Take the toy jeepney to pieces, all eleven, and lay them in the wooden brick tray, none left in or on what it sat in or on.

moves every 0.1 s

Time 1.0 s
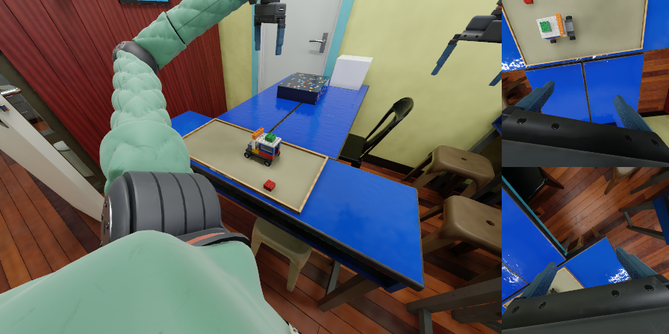C542 R647536378500600500558500419110e647520257 L517529440500600500441500581110e411529399

R499498498 L499498498500500500476
L499500497499499500500
L498502496498497500500
L497506493496494500500
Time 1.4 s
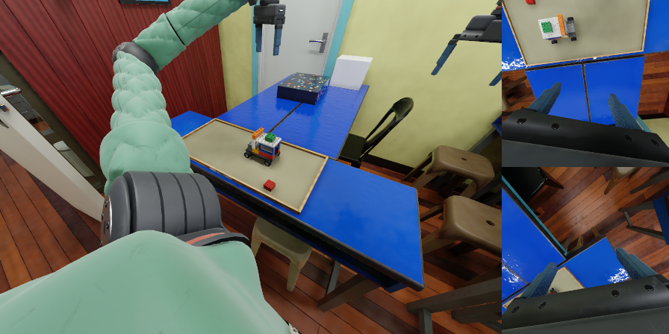C542 R647536378500600499558499419110e647519257 L516530439500600498439501579086e410530399

L496510489493490500500
L494514487491488500500e496505499
L493515487491486500500
R500499498 L493516486490485500500
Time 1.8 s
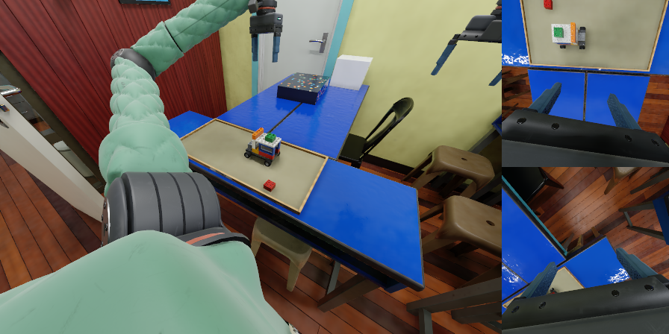C542 R647536378500600499558500419110e647520257 L514536435501599486426510566086e407533398

L494518485489485500500
L494517486490486500500
L493516486490486499500
L493516486490486499500
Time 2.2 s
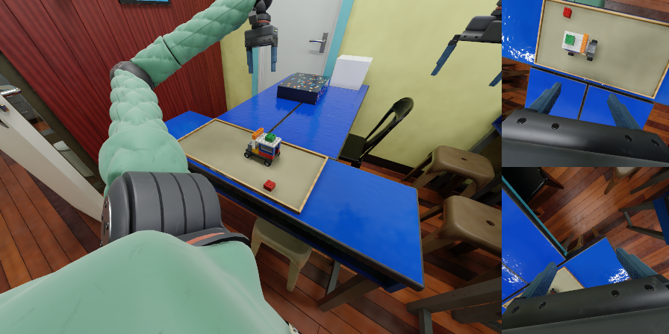C542 R647536378500600499558500419110e647520257 L511544429506596472414519547086e403541397

L493516486489485500500
L494515486490485500500
L494516486490485500500
L494516486490486500500
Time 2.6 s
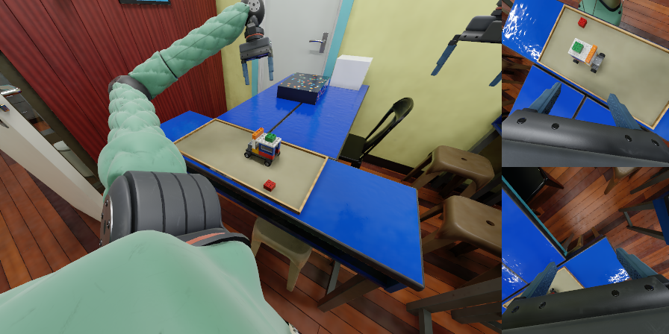C542 R647536378500600499558500419110e647520257 L509552424513591461406524524086e398551395

L494516487489486500500
L494516487489485499500
L494516487490485499500
L494516487490485500500
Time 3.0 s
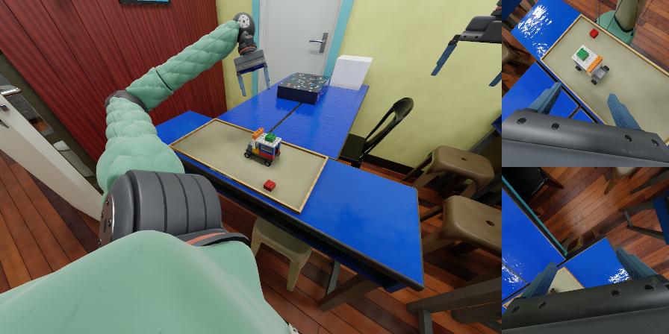C542 R647536378500600499558500419110e647520257 L507558420522585452404527503086e392561391

L494516487490486500500
L494516487489486500500
L494516488489486500500
L495515488490485500500
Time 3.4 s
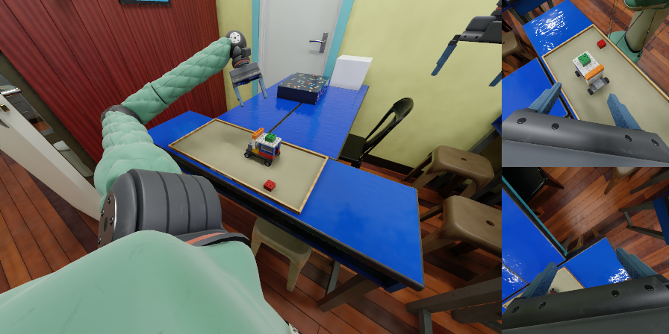C542 R647536378500600499558500419110e647520257 L504567415534576445406525476086e386571385

L495516489490485499500
L495516489490485499500
L495516488490486500500e489524484
L495515488490486500500
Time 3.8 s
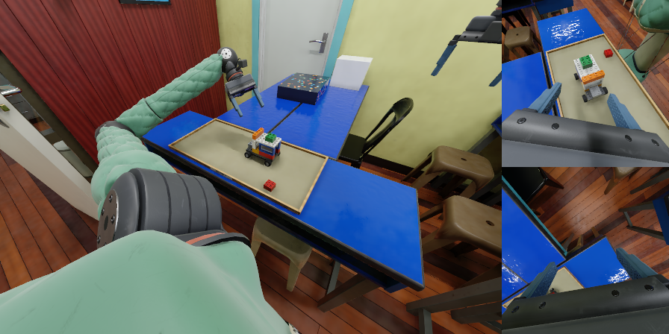C542 R647536378500600499558500419110e647520258 L503573411545569443413521456086e380582377

L495515489490486499500
L494516489490485500500
L494516489490485500500
L494515489490486500500e487521477
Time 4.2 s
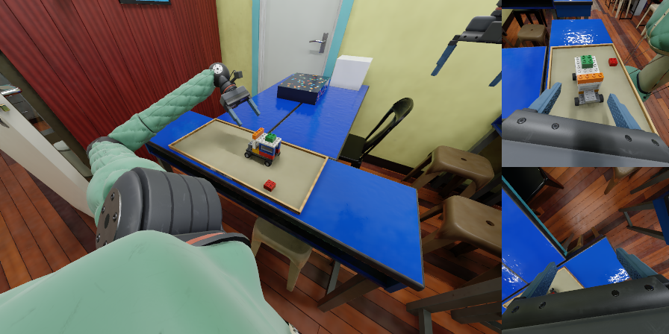C542 R647536379500600499558500419110e647520258 L500581407559559445426512434086e374592367

L494515490490486499500e490523477
L495515490490486499500e490521476
L495515491491486500500e489518476
L496512492493489500500e492513481
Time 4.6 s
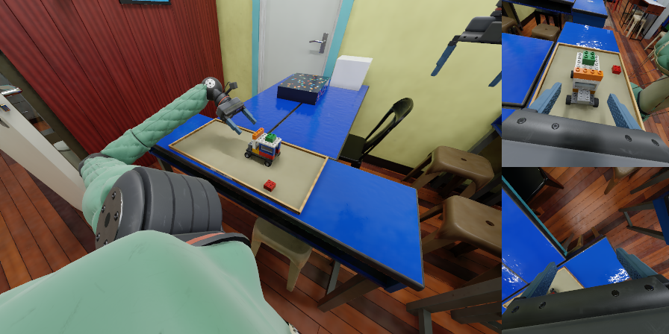C542 R647536379500600499558500419110e647520258 L498588403569552450441502419086e369601356

L497508494495493500500
L498502496497496500500
hold
hold
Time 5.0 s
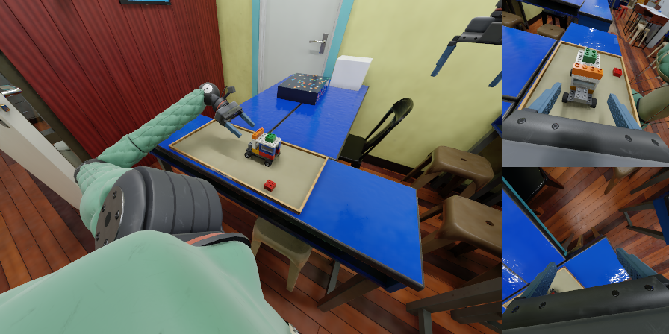C542 R647536379500600499558500419110e647520258 L498590402572550452445499417086e367604352

L500498499
hold
hold
L500497498
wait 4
R498499500501500501500
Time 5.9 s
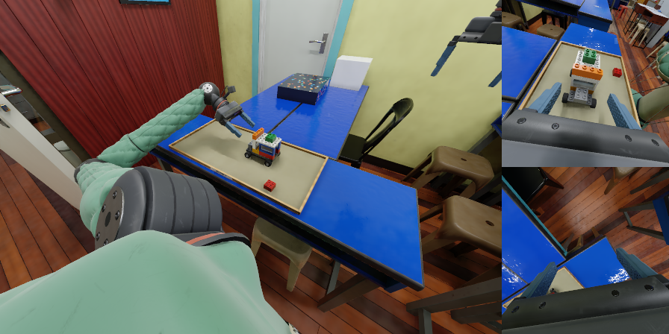C542 R647536379500600499558500419110e647520258 L498590402572550452445499417086e367604352

R495500502502500502500
R492502504503500503500e496505508
R489504506503500504500e495503508
R486506509504500505500e495504508
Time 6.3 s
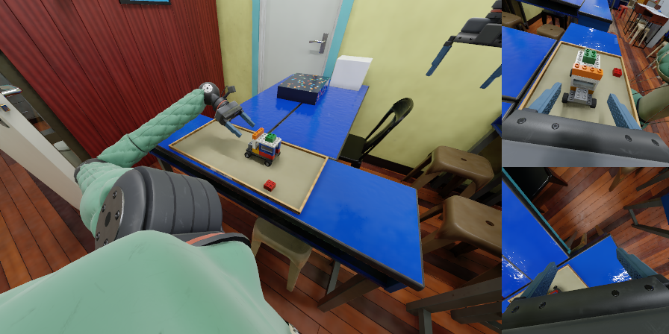C542 R645537381496600503558505419110e647521258 L498590402572550452445499417086e367604352

R482506512506501507500e496506508
R479507514507501509500e496507509
R476508515507501510500e496508508 L500498498
R472508517508502512500e497510507
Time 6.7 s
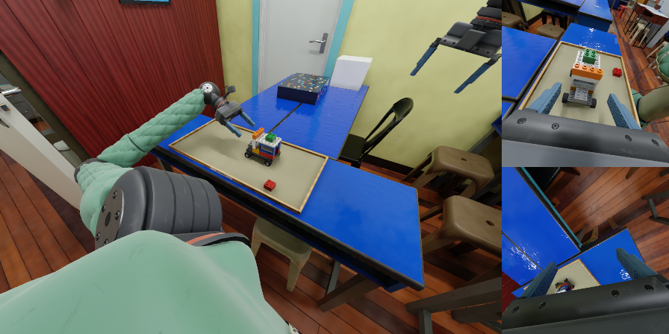C542 R636541387484598511556518419110e647522259 L498589402572550452445499417086e367604352

R469507518509503514500e498510507
R467505519509503515500e497510508
R463503520509504517500e497511508
R461501520508505519500e496512510
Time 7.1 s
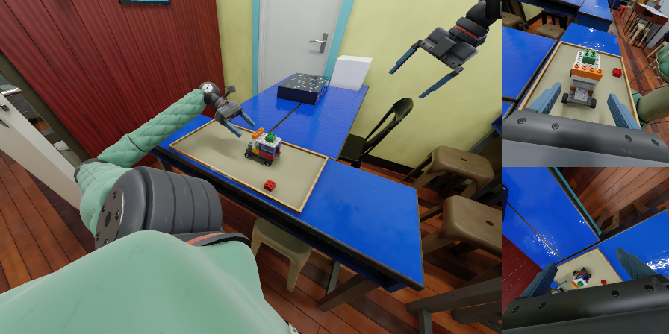C542 R622544396465591524546539420110e648525259 L498590402572550452445499417086e367604352

R460500521508507521500e497514509
R460497521508508523500e498515507
R458494522507509525500e497516508
R460491521506510527500e497516509
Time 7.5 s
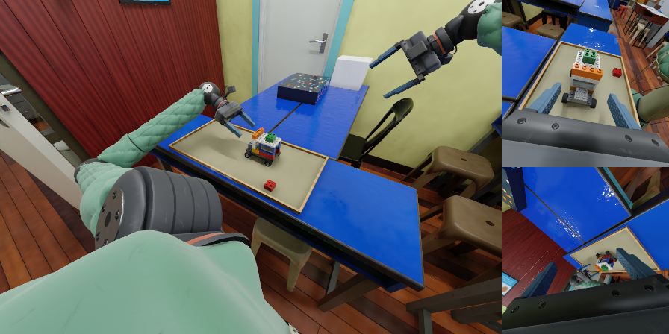C542 R605543405442573537521558421110e648530260 L498589402572550452445499417086e367604352

R463488521505512528500e498516507
R467486521503514530500e498517508
R471485521502514531500e497517509
R476485522500515533500e497519508
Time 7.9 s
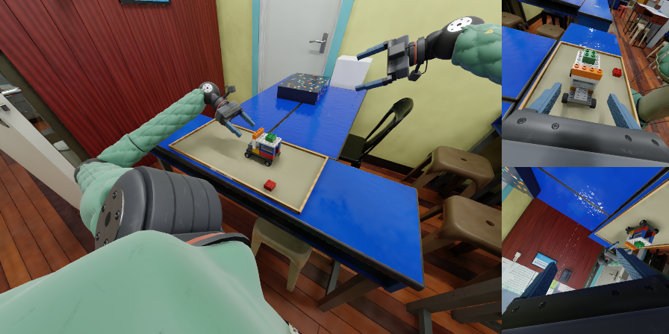C542 R593539413428547550487562423110e649534261 L498589402572550452445499417086e367604352

R482486522498517533500e498520507
R489488522495518535500e497519509
R494491522493518535500e496520509
R500494522491519535500e496519508
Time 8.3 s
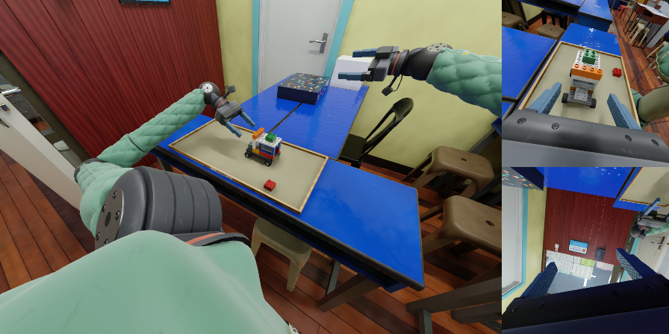C542 R586535425428512569439536430110e649540262 L498589402572550452445499417086e367604352

R501494521489519535500e495515509
R501494519488520535500e494509510
R497492516486519533500
R491488512485518532500
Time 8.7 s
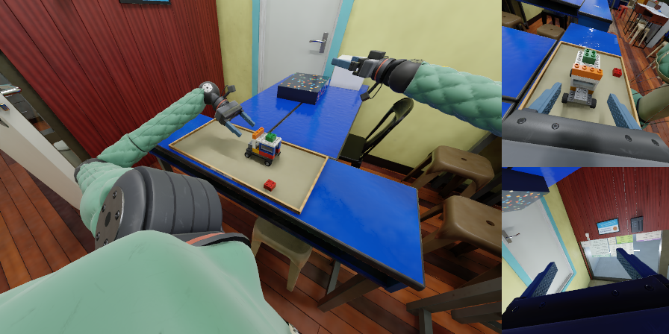C542 R586533433448495585415488448110e648542264 L498589402572550452445499417086e367604352

R483483508485516530500
R476482505484516529500e485475514
R471482500483515527500e483468514
R466485494482515525500e481465514
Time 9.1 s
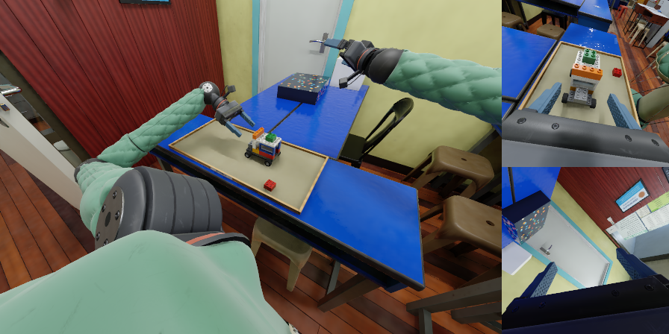C542 R577527436470500596421443475110e644532267 L498589402572550452445499417086e367604352

R464491488481515523500e480462512
R464498484481515521500e478460511
R465506480480516519500e476462512
R467514477479517518500e475466512
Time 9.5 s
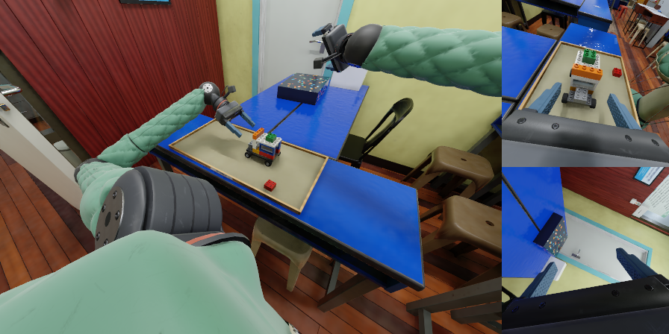C542 R563527430489520597442419510110e637517270 L498589402572550452445499417086e367604352

R471521475478518518500e475471513
R475528474478519518500e475478515
R477533474477521518500e475487518
R479536475477521517500e476497521
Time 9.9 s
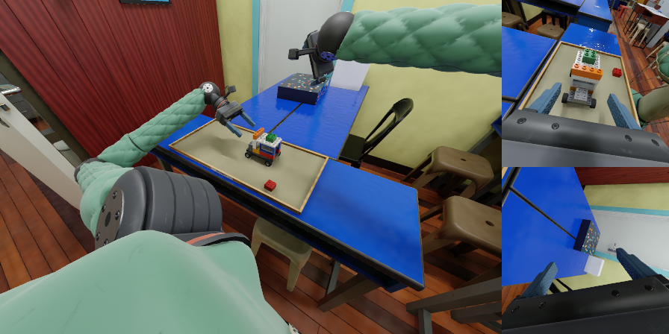C542 R552538420506549587472417549110e629507274 L498589402572550452445499417086e368604352

R479537476476520517500e477505523
R480536477477519517500e478509523
R480534478478518516500
R478531478479517514500
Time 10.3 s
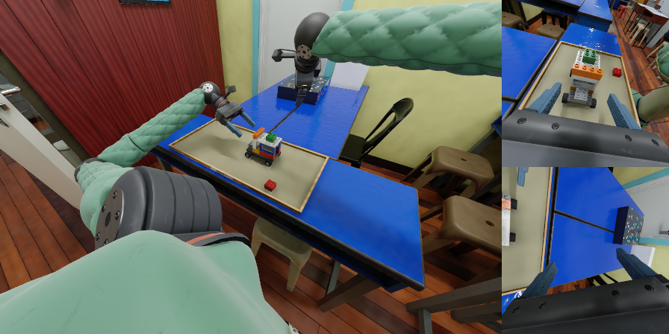C542 R544554411512577563509436576110e621509281 L499589402572550452445499417086e368604352

R477527477480516512500
R477523477480515511500
R478519477481513510500
R478516477482511508500e482514518
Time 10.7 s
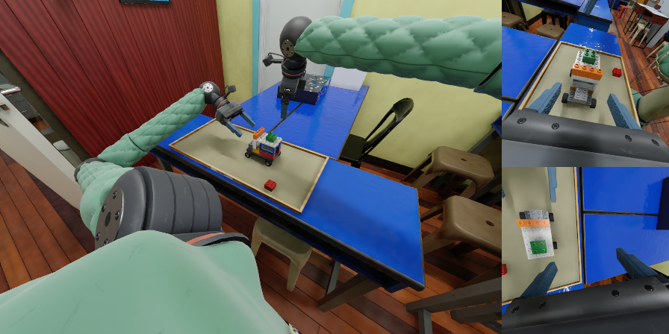C542 R535565401509593536535463586110e615514288 L499589402572550452445499417086e368604352

R479513478484509506500e482511516
R481509480485509506500e484511514
R482507481487508505500
R486504484489506504500
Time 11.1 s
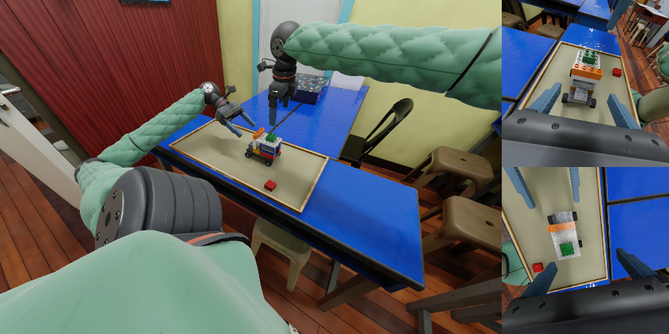C542 R527570393504599515549485586110e611518292 L499590402572550452445499417086e368604352

R487503485490504503500
R489502487492503502500
R491500490494503502500
R495499493495502501500
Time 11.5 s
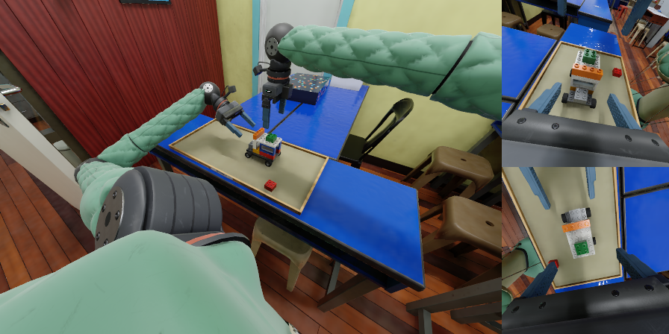C542 R522571389501600503554497584110e608520294 L499590402572550452445499417086e368604352

R497499495
hold
hold
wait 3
R500497498
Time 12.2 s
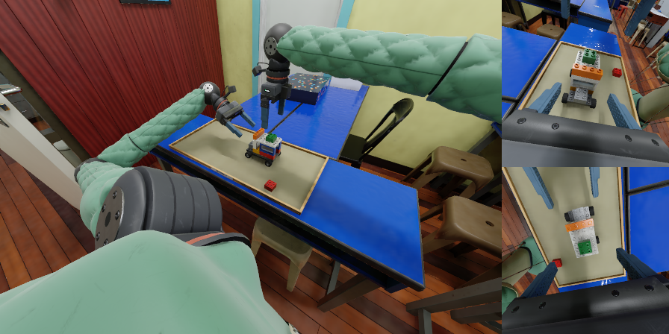C542 R521571388500600500554500584110e607521295 L499590402572550452445499417086e368604352

hold
hold
hold
R500500498500501500460 L502500498500500500496
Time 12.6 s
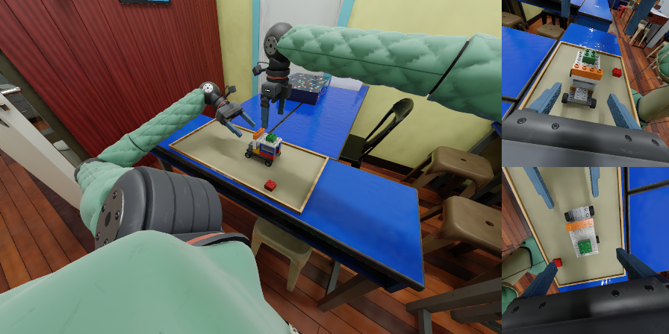C542 R521571387501600500554500584110e608521295 L499590402572550452445499417086e368604352

R499503498500501500460 L504502496
R499507499500500500460 L508505494
R499511499500500500460 L512508492e502501503
R500513498500500500472 L514510490e503501504
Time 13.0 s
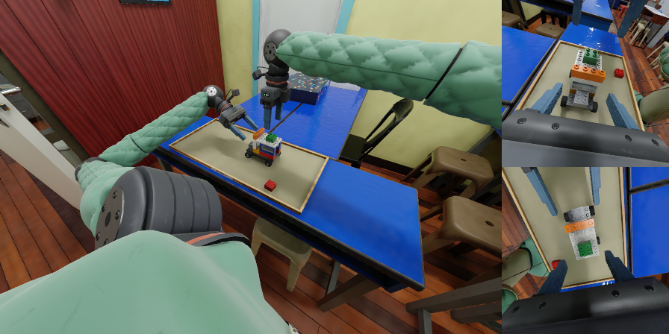C542 R521575387501600500555500584066e608522295 L503593400572550452445499417082e368603353

R500514498 L515510490e503501504
R499514498 L514508490
R499514498 L513507490
R499513498 L513508490
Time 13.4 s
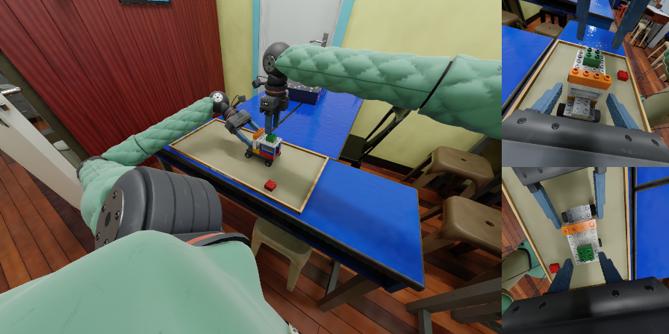C542 R521582387501600500555500584048e608526296 L509597396572550452445499417082e369603354

R500512499 L513508490e503500505
R500511499 L513507490e504501505
R500510499 L513507490
R500509499 L512506490
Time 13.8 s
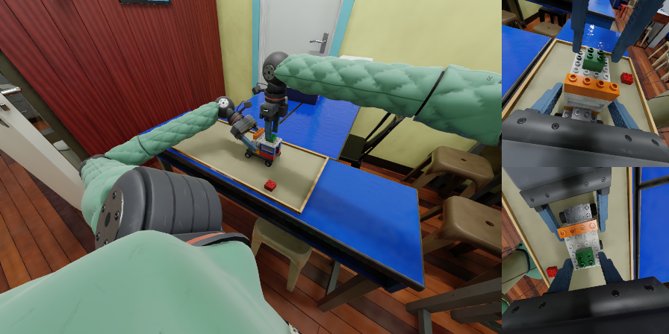C542 R521587387501600500555500584048e609529296 L514601392572550452445499417082e369603355

R500509499e496505503 L511506491
R500506499e496505503 L508504493
R499503498e496505503 L505502495
L502500497
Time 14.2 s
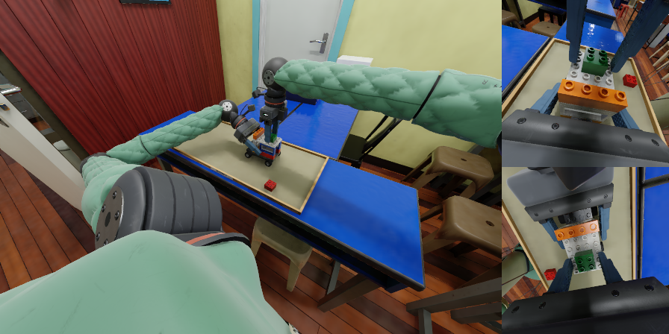C542 R521589387500600500555500584048e609529296 L517603390572550452445499417082e370602357

hold
R500498499
hold
R500498499500500500493 L500498499500500500493
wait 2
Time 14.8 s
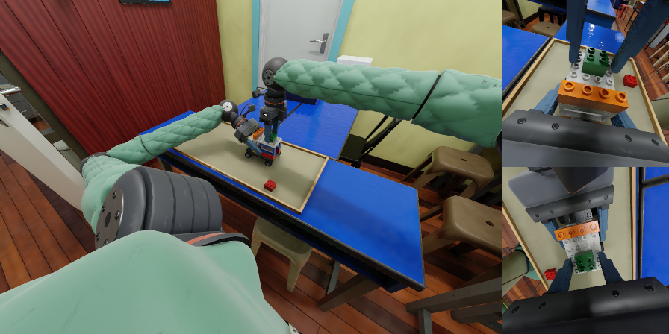C542 R521589387500600500555500584046e609529296 L517603390572550452445499417075e370601357

L499498499500500500493
R500499498500500500493
L500499499501500500493
R500499499501500500493
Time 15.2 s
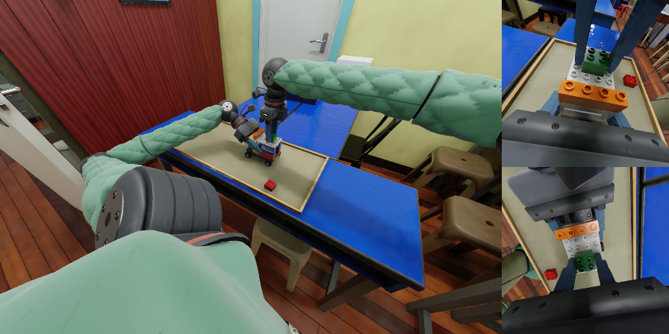C542 R521590387500600500555500584034e609529296 L517603390572550452445499417064e370602357

R500498499 L500499498500500500493
R500498499500500500493
L500499499500500500493
R499498499500500500493
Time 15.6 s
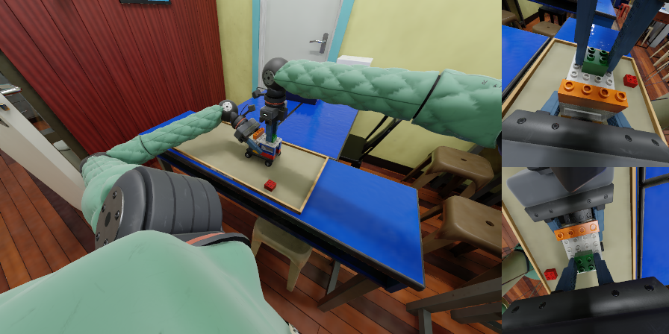C542 R521590387501600500555500584031e609529296 L517603390572550452445499417063e370601357

hold
hold
L500499498
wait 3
R500497498
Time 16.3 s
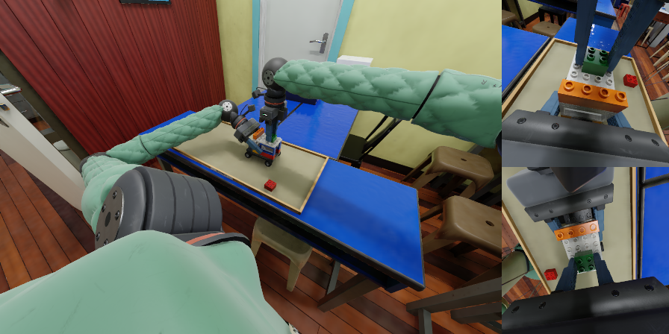C542 R521590387501600500555500584031e609529296 L517603390572550452445499417063e370601357

R500495498
R500494498
R500492499
R500492499
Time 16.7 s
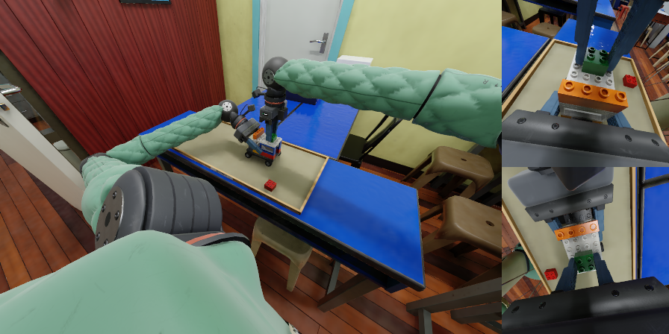C542 R521589387501600500555500584031e609529296 L517603390572549452445499417063e370602356

R500492499
R500493499
R500495499
R499495499
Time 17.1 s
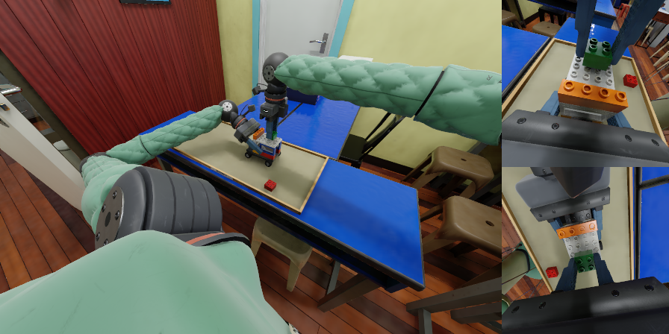C542 R521586388501600500555500584031e608528296 L517603390572550452445499417063e370601357

R500496498
R500497498
hold
hold
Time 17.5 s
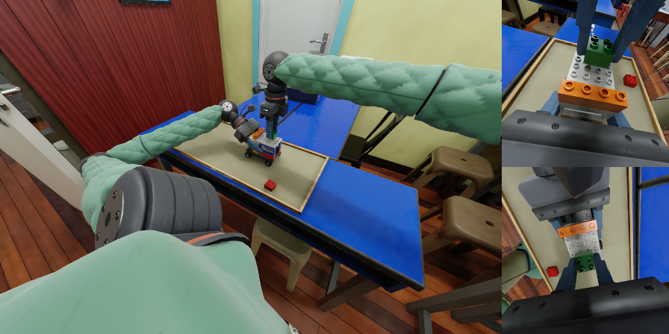C542 R521586387501600500555500584031e609528296 L517603390572550452445499416063e370601357

hold
R503498498
R508498497
R516497496
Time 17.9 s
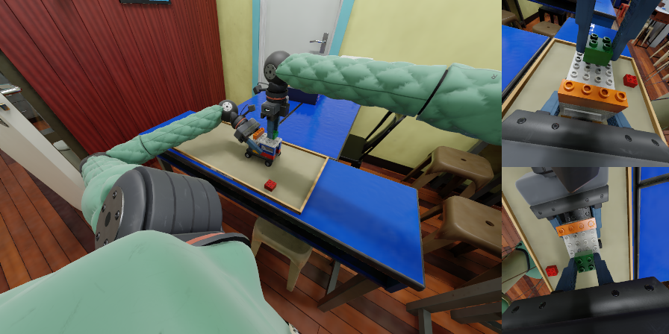C542 R523586387501600500555500584031e610528295 L517603390572550452445499417063e370601357

R522496496
R527496495e514501491
R528497494e514501491
R528498494e515503490
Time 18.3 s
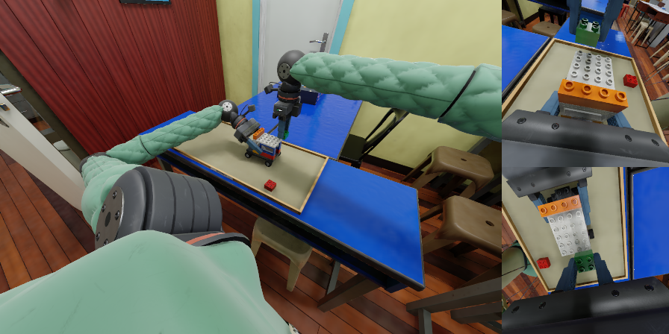C542 R533585386500600500555500584031e617527291 L517603390572550452445499417063e370601357

R527502495e514506491
R527509496e513509492
R527515496
R528519497
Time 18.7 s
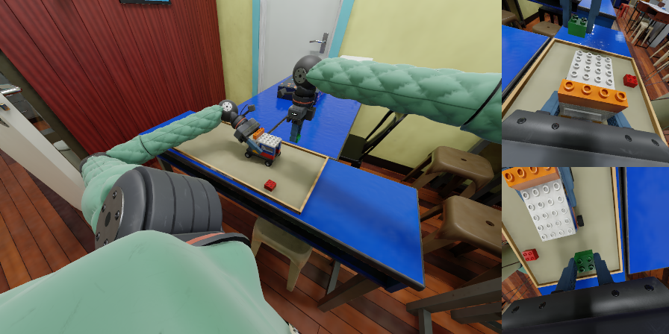C542 R543587385500600500555500584031e624529286 L517603390572550452445499417063e370601357

R528520497
R528520497
R526520497
R526520497
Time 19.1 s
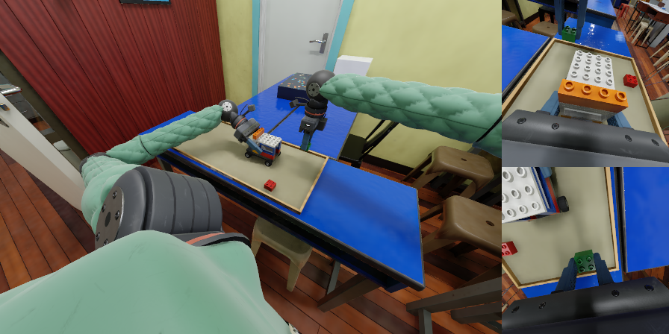C542 R556598384500600500555500584031e630535282 L517603390572550452445499417063e369602357

R525519497e509512494
R521518497e507510495
R516516497
R510513498
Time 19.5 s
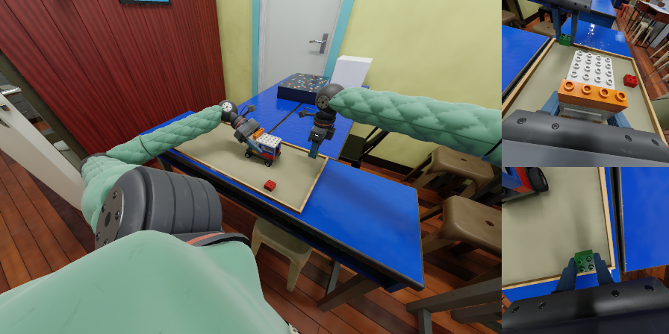C542 R565606383500600500555500584031e635539278 L517603390572550452445499417063e369602357

R505509499
R501507499
R500508499
R500507499
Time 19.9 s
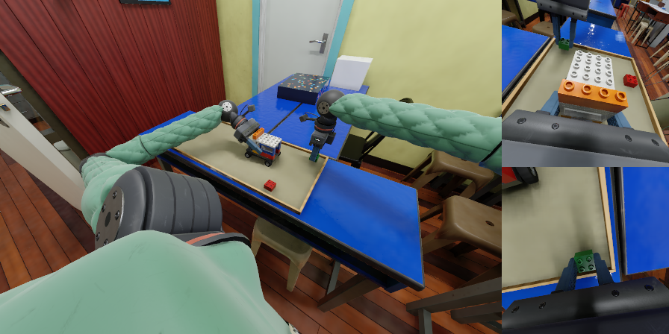C542 R566610383501600500555500584031e635542278 L517603390572550452445499416063e369602357

R500507499
R500504499
R500502499
R500500499
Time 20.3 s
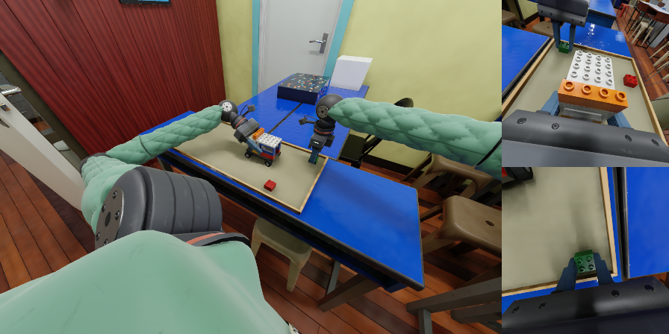C542 R566613383501600500555500584031e635544278 L517603390572550452445499416063e369602357

hold
hold
hold
R500498498500500500517
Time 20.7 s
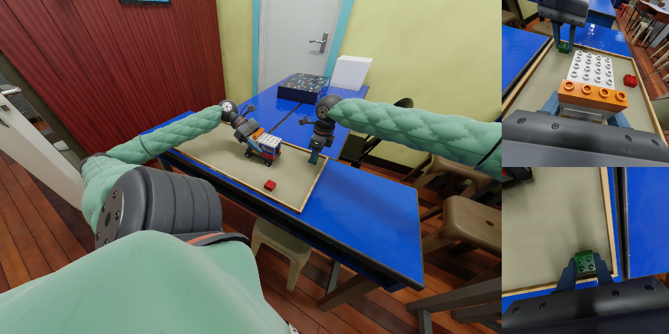C542 R566613383501600500555500584031e635544278 L517603390572550452445499417063e369602357

hold
R500498499
hold
hold
